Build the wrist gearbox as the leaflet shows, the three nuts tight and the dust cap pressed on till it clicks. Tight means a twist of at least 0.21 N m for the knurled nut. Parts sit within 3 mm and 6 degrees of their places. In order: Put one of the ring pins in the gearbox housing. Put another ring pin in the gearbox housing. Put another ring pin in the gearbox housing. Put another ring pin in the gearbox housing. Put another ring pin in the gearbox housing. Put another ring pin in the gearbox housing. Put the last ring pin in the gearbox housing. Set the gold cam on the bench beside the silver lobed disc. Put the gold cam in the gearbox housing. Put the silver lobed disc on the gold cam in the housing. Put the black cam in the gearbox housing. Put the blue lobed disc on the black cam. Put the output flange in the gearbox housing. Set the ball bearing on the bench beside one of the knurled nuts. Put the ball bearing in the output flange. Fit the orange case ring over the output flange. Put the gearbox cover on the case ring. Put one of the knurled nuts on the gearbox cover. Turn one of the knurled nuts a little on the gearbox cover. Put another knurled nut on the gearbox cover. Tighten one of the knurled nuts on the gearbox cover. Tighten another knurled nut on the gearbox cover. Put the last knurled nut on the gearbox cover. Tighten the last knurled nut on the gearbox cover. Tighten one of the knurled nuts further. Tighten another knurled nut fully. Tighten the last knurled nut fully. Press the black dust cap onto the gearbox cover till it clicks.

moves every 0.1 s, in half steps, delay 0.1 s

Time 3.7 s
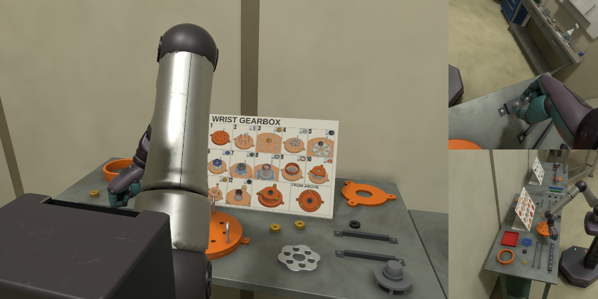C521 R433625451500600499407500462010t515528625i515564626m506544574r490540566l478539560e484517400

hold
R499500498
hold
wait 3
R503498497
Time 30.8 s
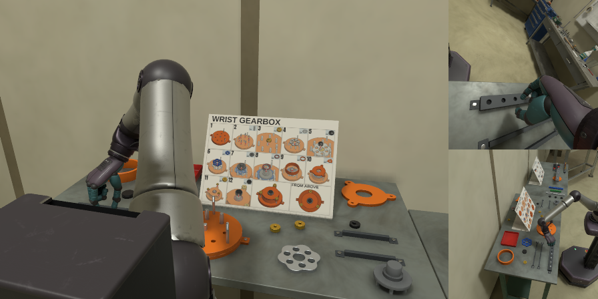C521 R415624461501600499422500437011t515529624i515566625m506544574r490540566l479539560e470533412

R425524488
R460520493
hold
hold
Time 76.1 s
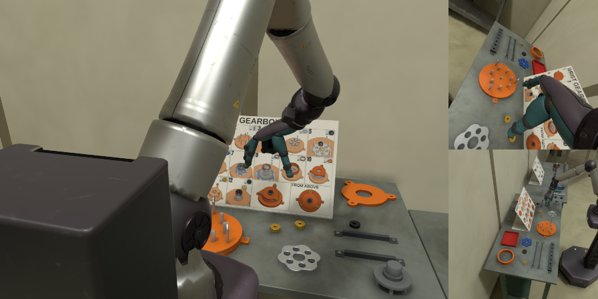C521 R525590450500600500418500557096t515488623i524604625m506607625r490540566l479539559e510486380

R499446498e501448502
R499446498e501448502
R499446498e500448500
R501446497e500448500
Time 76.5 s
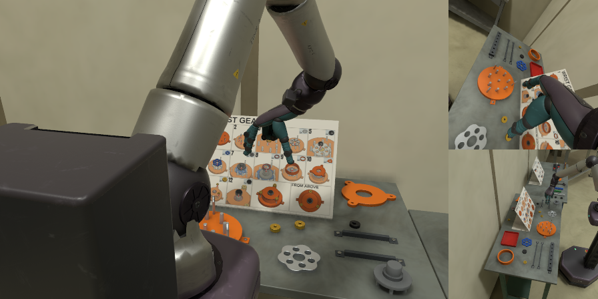C521 R525582450500600500418500557096t515488623i524604625m506607625r490540566l479539559e510477380

R501448497e501448502
R501446497e501446502
R499446498e501446502
R498450496e503448503
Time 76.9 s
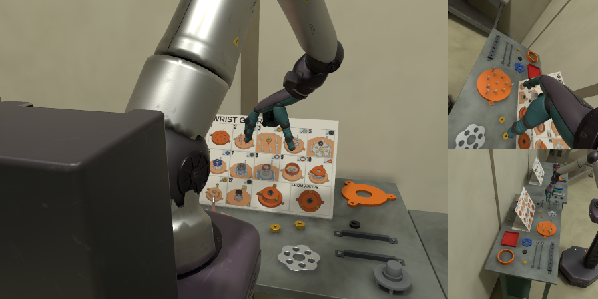C521 R525572450500600500418500557096t515488623i524604625m506607625r490540566l479539559e510466380

R498460496e504454505
R498474496e504468505
hold
hold
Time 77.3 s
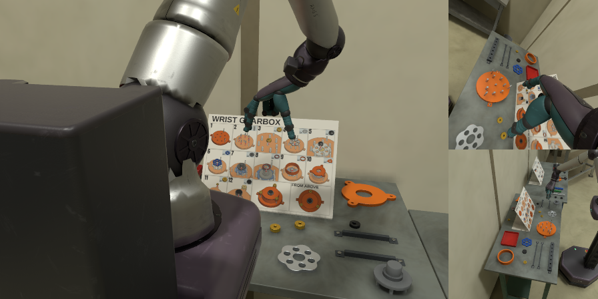C521 R525567450500600500418500557096t515488623i524604625m506607625r490540566l479539559e511460380

hold
hold
B502499500
B508497500
R502498499 B518495500
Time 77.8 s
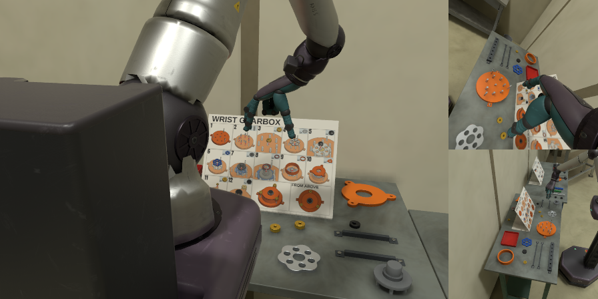C521 R525566450500600501418500557096t515488623i524604625m506607625r490540566l479539559e511460381

B529492500
B539488500
B547485500
B553484499
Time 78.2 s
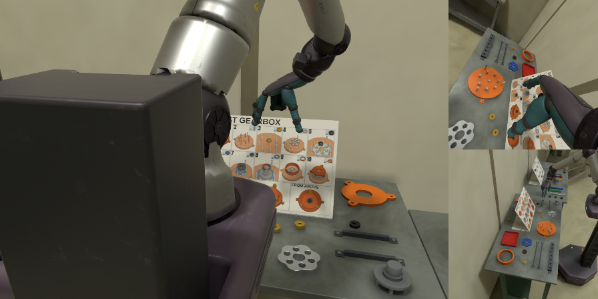C521 R533566462500600501418500557096t515488623i524604625m507607625r490540566l479539559e518460391

B557483499
B560482499
B561481500
B560482500
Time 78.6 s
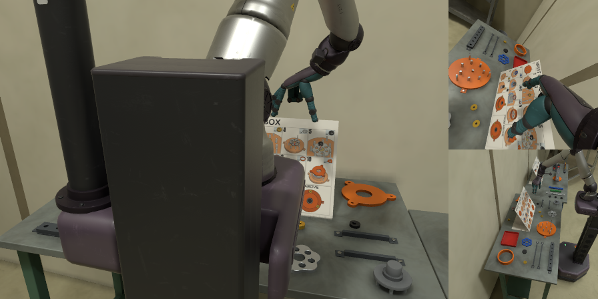C521 R548567484500600500418500557096t515488623i524604625m507607625r490540566l479539559e532460412

B557483500
B552484499
B546486500
B539488500
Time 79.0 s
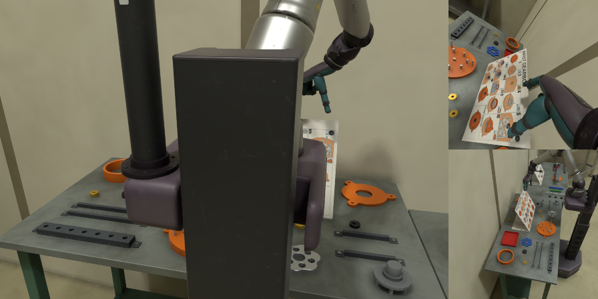C521 R564567507500600500418500558096t515488623i524604625m507607625r490540566l479539559e549460437

B530491500
B520494500
B510497500
hold
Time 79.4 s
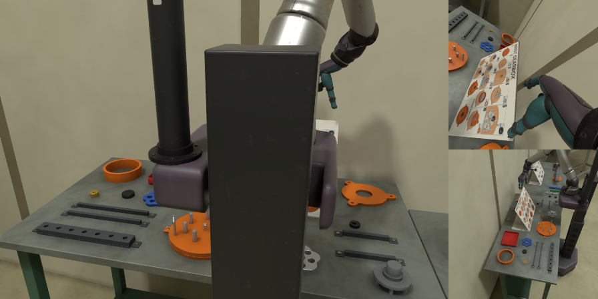C521 R569567515500600500418500557096t515488623i524604625m507607625r490540566l479539559e554459445

hold
hold
hold
R526510504t500502500i500498500m500497500
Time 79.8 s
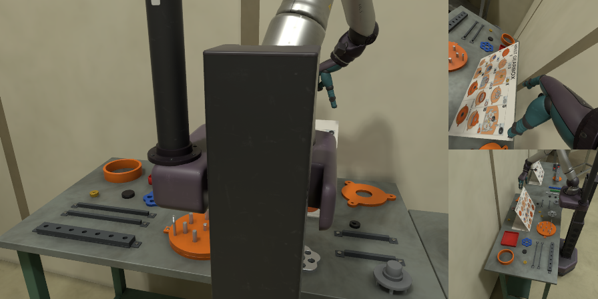C521 R569566514500600501418500558096t515488623i524604625m507607625r490540566l479539559e554460445

R550518505500502500500t500511501i500488500m500487500
R577528506500504500500t500515501i500489500
R589532510500506500500t500515501i500492499m500487500
R596536511500508500500t500513500i500491499m500487500
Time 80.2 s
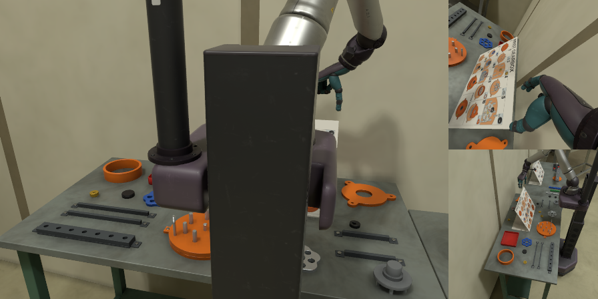C521 R577570516500600500419500559078t515501624i523592626m506595625r490540566l479539559e558463447

R598536510500508500500t500513500i500488500m500488500
R597538508500508500500t500513500i500488500m500488500
R595542509500508500500t500511500i500488500m500489500
R589552510500508500500t500503500i500499500m500498500r500500499
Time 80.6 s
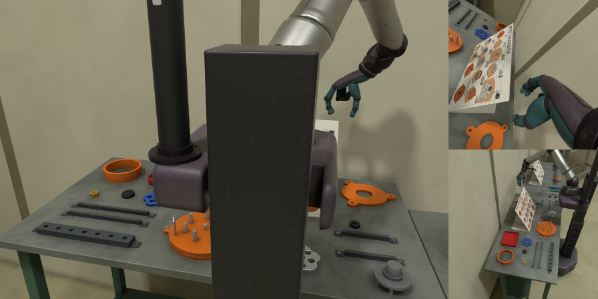C521 R593576518499600500422500562048t515516625i523579625m506579625r490540566l479539559e567472451

R585560509502508499500t500501500i500496500m500497500r500499500
R576570509502508499500i500499500r500499500e546578526
R566578507501508497500t500505499i500495499m500496499r500500499l500500499e541578524
R553586506499508498500t500501500i500499500m500499500r500501500l501500500
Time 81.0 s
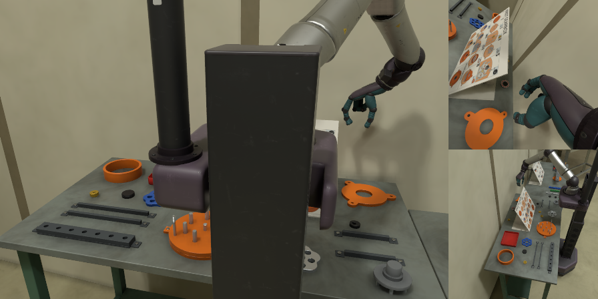C521 R609588520499600500425499566039t515520624i523574625m506574625r490540566l479539559e578487456

R543594503499508498500t500506499i500497500m500498500r500501499l500500499
R532598504500508500500t500501500i500500501m500500501r500500501l500500501
R522600501502506499500t501506499i500497500m500497500r500500499l500500499
R513590501502506499500t500498500i500501500m500499500r500500501l500500501
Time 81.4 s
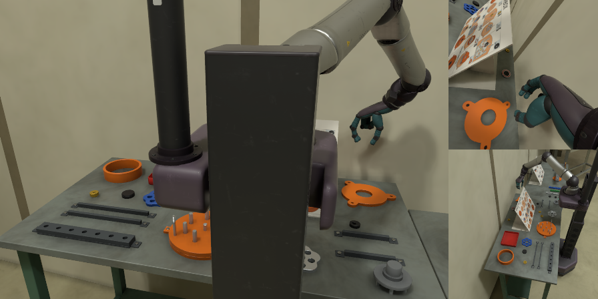C521 R615604521499600500428500569034t515524624i523572626m506573625r490540566l478539559e584500459

R506576499
R502548499t500496501i500501500m500501500
hold
hold
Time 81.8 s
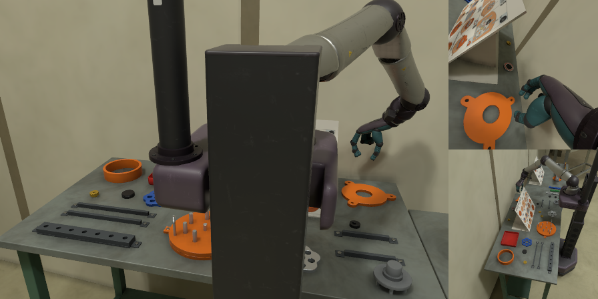C521 R616614521500600500429500570036t515521624i523573625m506573625r490540566l478539560e586507459

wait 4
R497498497
hold
hold
hold
Rt500499500i500502500m500499500
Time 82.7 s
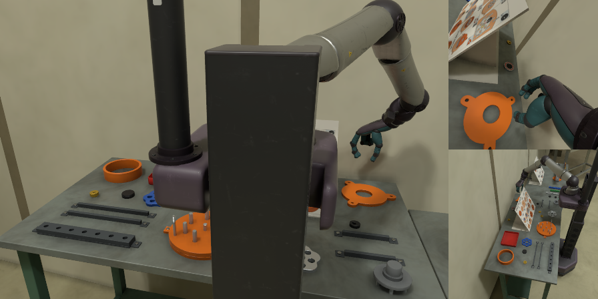C521 R616614521500600500429500570037t515521625i523573625m506573625r490540566l478539560e587508459

Rt500492501i499510502m499491496
Rt500481501i497520501m499479480
Rt500476500i496527499m499473461
Rt500476498i494519498m500482457
R497498499i494509498
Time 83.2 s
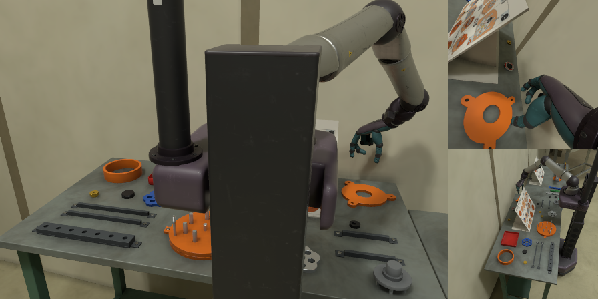C521 R616614521500600500429500570057t515500626i520598626m505546595r490540566l478539560e587508459

Rt500492498i496505498m501499489
Rm501500496
hold
Rm500500499
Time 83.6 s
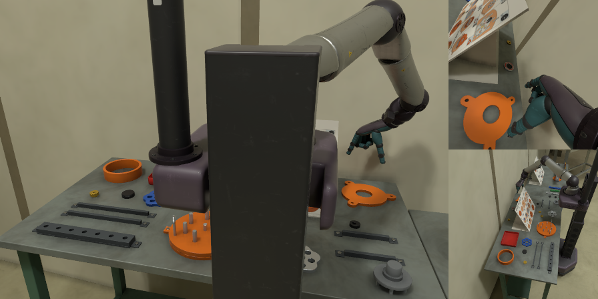C521 R616614521500600500429500570071t515489623i515605624m506544575r490540566l478539560e586508459

R491506499503486497500t500511501i500489501
R478520501509460492500
R468534503517432488500t500514501i500487501e498542516
R466540502523412488500t500512500i500487500e494556522
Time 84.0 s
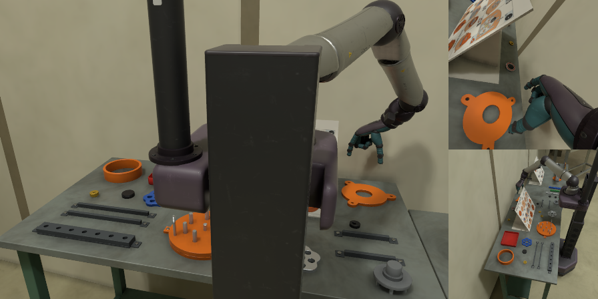C521 R614616522502600503421500561056t515498624i515595625m506544574r490540566l478539560e586510460

R468542501526404489500t500512500i500486500e500568520
R472544501529400492500t500512500i500488500e499580518
R480548500529404496500t500511500i500489500e498598516
R488550497526412500500t500510500i500495500
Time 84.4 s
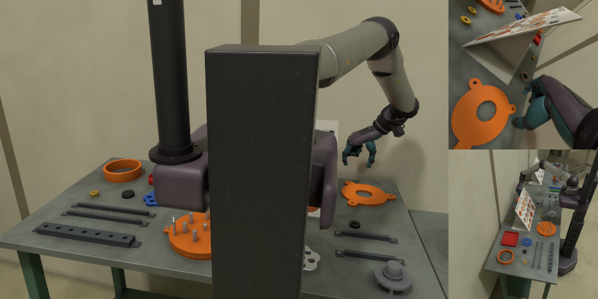C521 R609623523502598520401500511033t515513625i515579625m506544574r490540566l478539560e586522463

R492542497520432502500t500502500i500496500
R494526496t500502500i500498500
R497510497i500497500
Rt500506499i500493499m500500498r500500498l501500498
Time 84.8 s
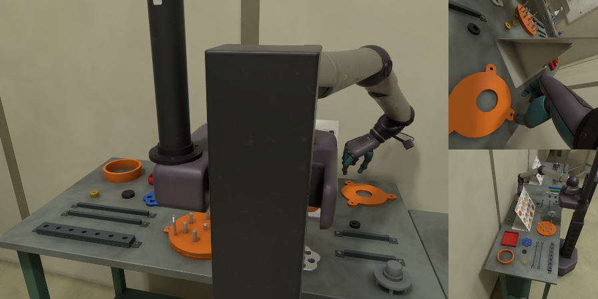C521 R608630523492595529403500475025t515519625i515574625m506544574r490540566l478539560e586534464

R499500498500498500500t500502500i500498500m500500499r500500499l501500500
Ri500501500m500500501r500499500
Rm500500501r500500501
Rm500500501
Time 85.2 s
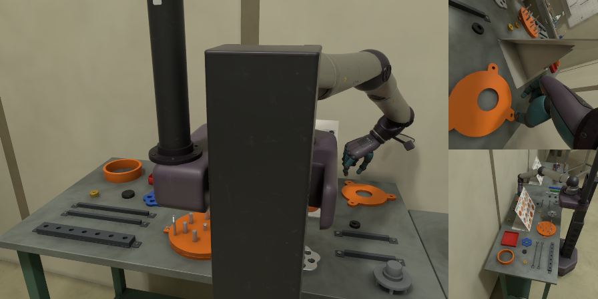C521 R608630523492595529403500474021t515521624i515571625m506544573r490540565l479539559e585535464

R494498501
R473498507
R447498518
R422498527
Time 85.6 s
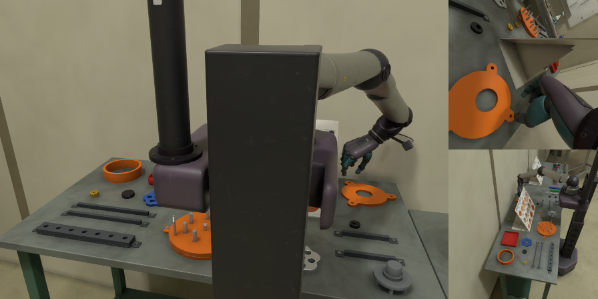C521 R606630524492595529404500474022t515521625i515573625m506544574r490540566l479539560e585535465

R409498532
R402498536
R402498536
R410500530
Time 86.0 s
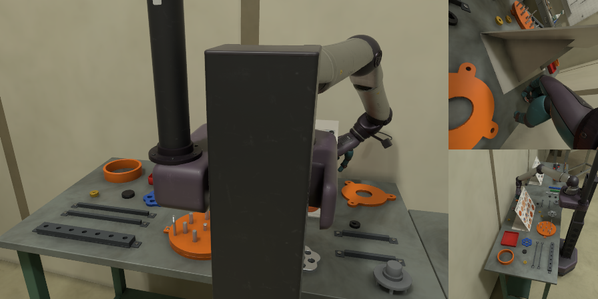C521 R589630530492595529403500474022t515521625i515573625m506544574r490540566l479539560e579525470

R428500524
R454498513
hold
R491498499
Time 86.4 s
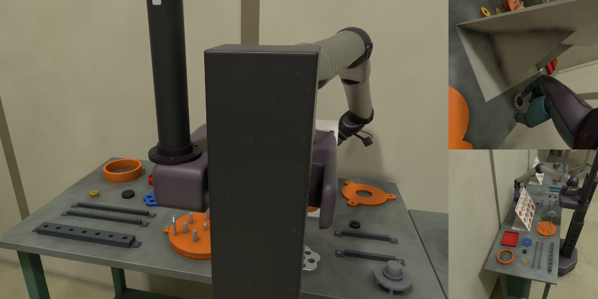C521 R580630534492595529404500474022t515521625i515573625m506544574r490540566l479539560e576523473

hold
hold
R486500504
R472500510
R445500519e473492518
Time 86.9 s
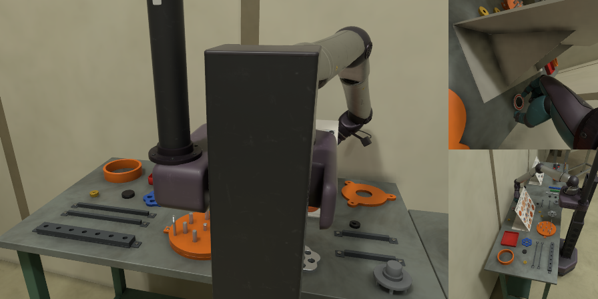C521 R580630534492595529403500474022t515521625i515573625m506544574r490540566l479539560e576522473

R422498527502500499500e462486527
R406498534
R400500536
R400502536
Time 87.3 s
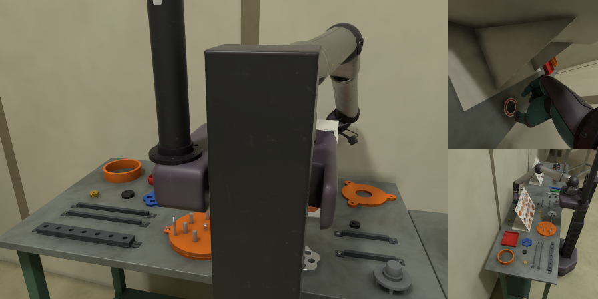C521 R569631538492595530404500474022t515521625i515573625m506544574r490540566l479539560e571520476

R399502534
R400502536
R400502536
R402504536
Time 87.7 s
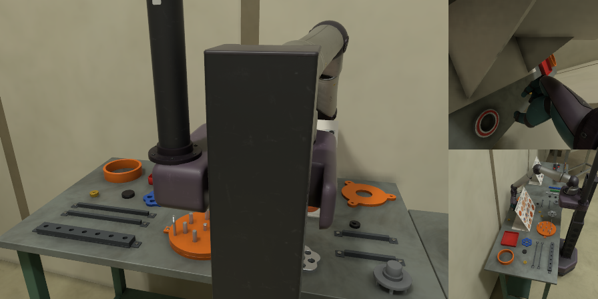C521 R552631545492595530403500474022t515521625i515573625m506544574r490540566l479539560e563519481

R402506536
R401512534e439518526
R403518533e441528525
R419524528
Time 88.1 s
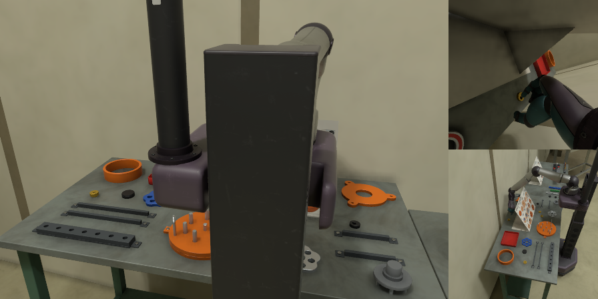C521 R534633552492595530403500474022t515521625i515573625m506544574r490540566l479539560e552521486

R435528521
R462522512
hold
hold
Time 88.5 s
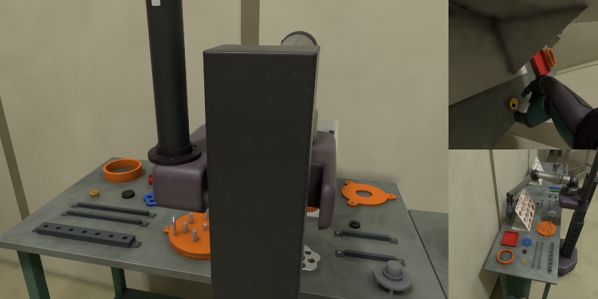C521 R524637555492595530404500474022t515521625i515573625m506544574r490540566l479539560e548526487

hold
R501498497
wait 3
R503498497
hold
hold
R504510498
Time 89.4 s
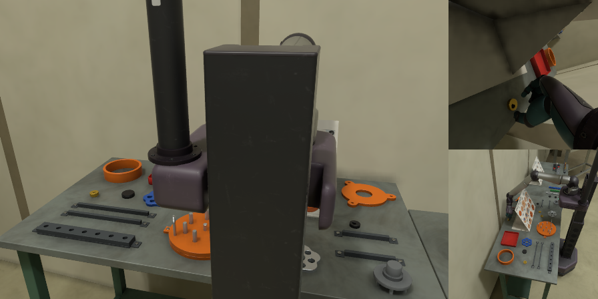C521 R523638556492595530403500474022t515521625i515573625m506544574r490540566l479539560e547526487

R504520498
R504528498
R502528499
R501524497
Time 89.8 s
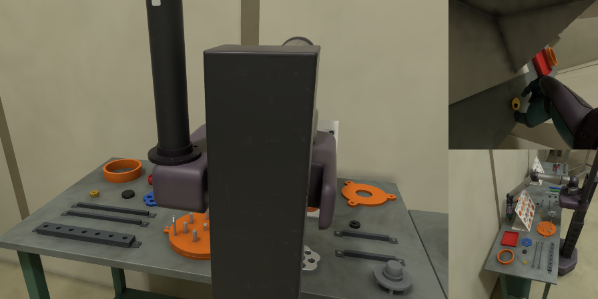C521 R524640556492595530403500474022t515521625i515573625m506544574r490540566l479539560e547529488

R501516497
R501510497
hold
hold
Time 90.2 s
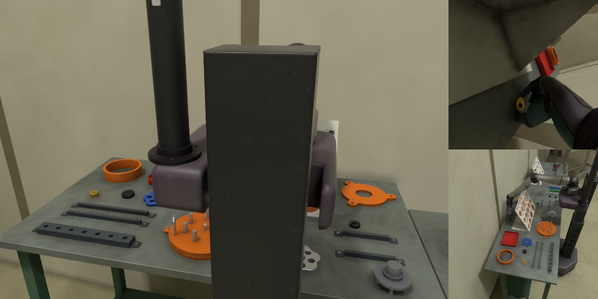C521 R524644556492595530403500474022t515521625i515573625m506544574r490540566l479539560e547533488

Rt500506500i499496500
hold
Ri500496500
Rt501506500i500495500
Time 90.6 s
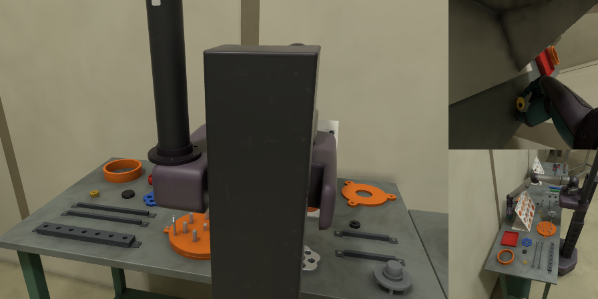C521 R524644556492595530403500474018t514524625i515571625m506543574r490540566l479539560e547533488

Rt501506500
Rt501506500i500495500
Rt501504499i501497499
Rt502508498i502492498m500500498r500500498l500500499
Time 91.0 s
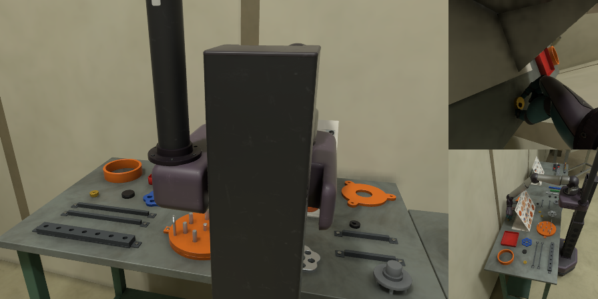C521 R524643556492595530403500474014t514527625i514569626m506543574r490540566l479539560e547533488

Rt502513496i502487497m500500497r500500497l500500497
R500502496t502514496i502486497m500500497
Rm500500497r500500497l501500497
Rm500500497r500500497
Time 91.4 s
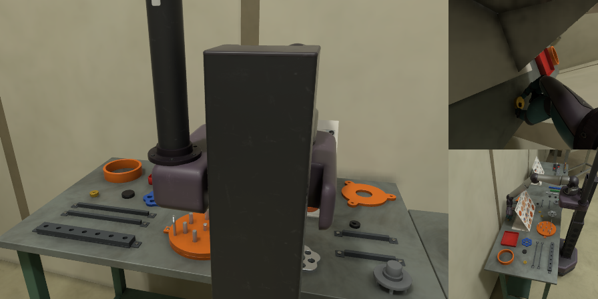C521 R524644556492595530403500474012t514528624i515568625m506544571r490540563l479539557e547533488

Rm500500497l501501498
Rm500500497r500500497l500500498
hold
Rm500500497r500501497l500500498
hold
R501496497m500500497r500501498l500501498
R501484497
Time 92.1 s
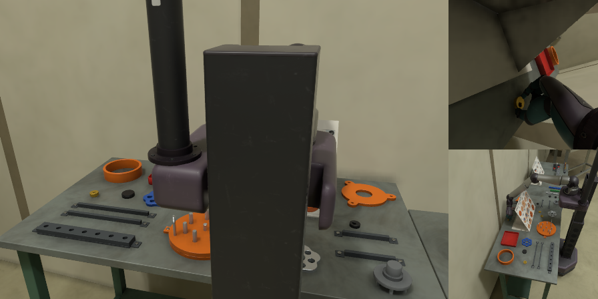C521 R524644556492595530403500474012t514528624i515568625m506544565r490541558l479540553e547533488

R501462497
R501432497t501509498i501491498m500501499r499501499l500501499
R514424487t501505499i501494499
R537434475m500501501r499501500l500500501
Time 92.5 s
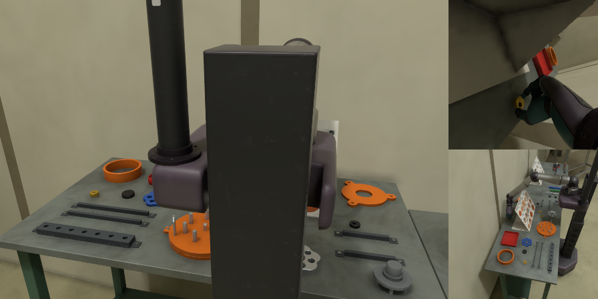C521 R524637556492595530403500474013t515528624i515568626m506544563r490542557l478541551e548524487

R563456464m500500502r500501501e537454484
R585476459r500500502e543474484
R595490457e547488482
R602496458e552498480
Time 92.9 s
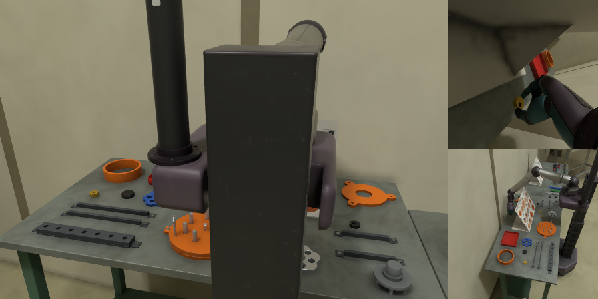C521 R532630552492595530404500474013t515528625i516568626m506545565r490542558l478541552e553518485

R602498458e550504481
R603498460
R603498460
R603500460
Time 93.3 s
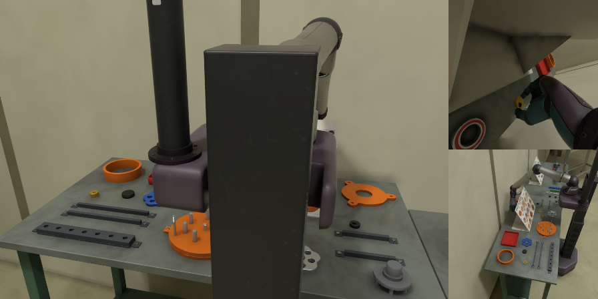C521 R549630545492595530404500474013t515528625i516568626m506544565r490542558l478541553e562517481

R601500461
R601498461
R601498461
R603498460
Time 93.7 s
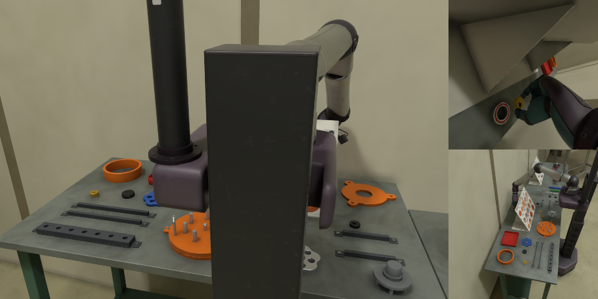C521 R568630538492595530404500474013t515528625i516568626m506544565r490542558l478541553e572519475

R602498458
R600498459e536532478
R601498461
R601498461
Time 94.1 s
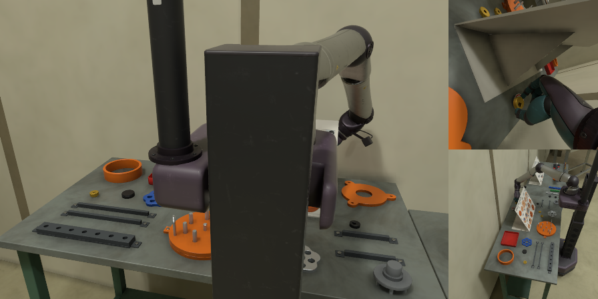C521 R585630532492595530403500474013t515528625i516568626m506544565r490542558l478541553e578523471

R600498459
R597496456
R583490445
R560478431
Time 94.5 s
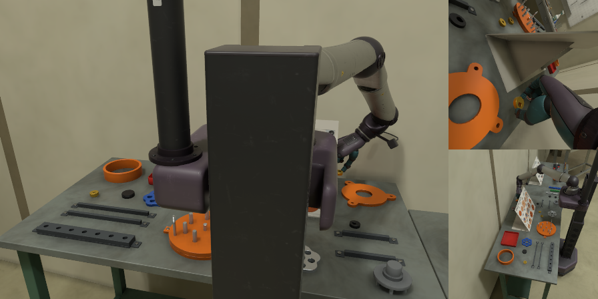C521 R601630525492595530403500474013t515528625i516568626m506544565r490542558l478541553e585530466

R531468415
R505460406
R484460402498500501500t500507498i500493498m500500501l501500501e524398450
R471460402e532402432
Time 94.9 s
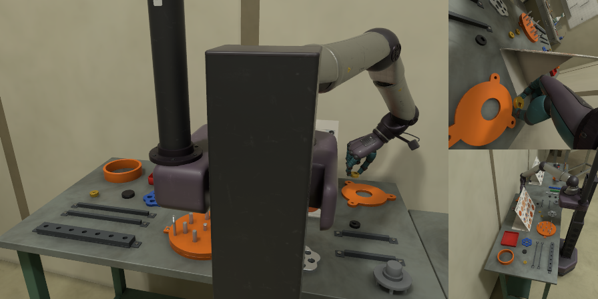C521 R607625512492595530403500474013t515528625i516568626m506544565r490542558l478541553e589516459

R462464401t501508498i501491498l501500500e535412420
R456468403500498500500t500509498i501490498m500500499r500501499l500500499e531420415
R451472406t501511497i502489497m500500498r500501498l500501498e525430417
R447474407t501512497i502488497e519436418
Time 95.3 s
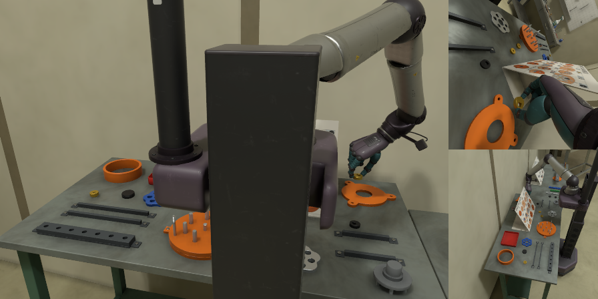C521 R601619496492595530403500474013t515528624i515568625m506544565r490542558l478541553e594502445

R445474406t501511497i502489497m500501498r500501498e515444419
R445476406t501512497i501488497e512448421
R438476416t501511498i501490498e509454424
R426478429t500507499i500494499e508462427
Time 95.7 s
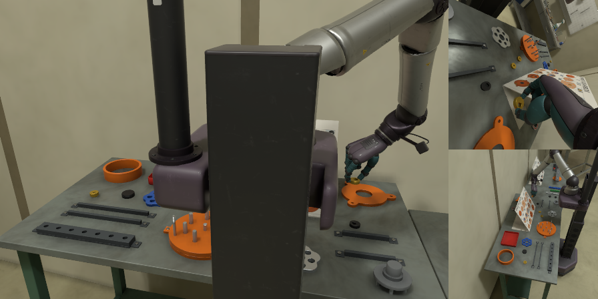C521 R592616481492595530404500474013t515528624i515567625m506545563r490543556l478542551e597492432

R421484458t500506499m500499501r500499501e507478440
R424494489m500499502l500499501e508496464
R440504513i501493498r500499502e511514484
R461514517m500500502e514524496
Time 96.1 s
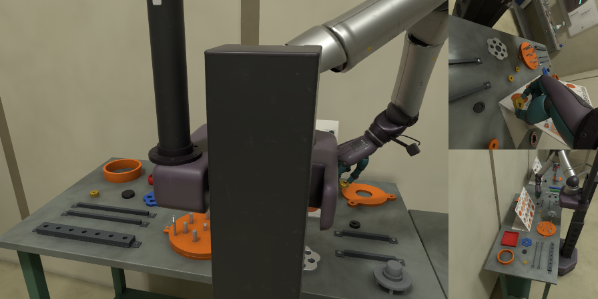C521 R582614474492595530404500473013t515528625i515568626m506545564r490542557l478542551e598489425

R478516509l501500501e512522497
Ri501494499e508516499
hold
hold
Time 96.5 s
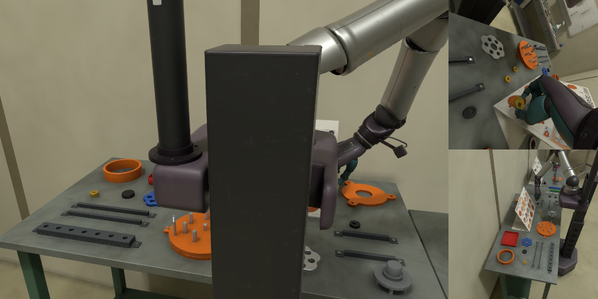C521 R577616476492595530404500473013t515528625i515568625m506544565r490542558l479541553e599493424

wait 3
R497500499
hold
hold
R497498499 B497501500
B488505500
